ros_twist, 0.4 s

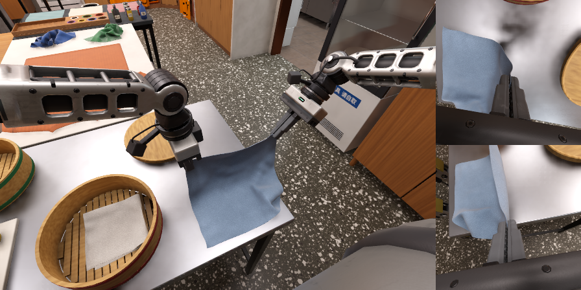R 420 -346 916, -1 64 -76, 100 2 0, 2. L 416 -90 917, 0 -9 -100, 100 2 0, 2. Base. Head -24 48. Camera 113 -32 1322, 61 -27 -74, -41 -91 0

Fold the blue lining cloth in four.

right_twist: {linear: {x: -0.062, y: 0.000, z: 0.078}, angular: {x: 0.00, y: 0.00, z: 0.00}}
right_gripper: {position: 0.000}
left_twist: {linear: {x: -0.064, y: -0.002, z: 0.078}, angular: {x: 0.00, y: 0.00, z: 0.00}}
left_gripper: {position: 0.000}
cmd_vel: {linear: {x: 0.000, y: 0.000}, angular: {z: 0.000}}
head: {pan: 0.00, tilt: 0.00}
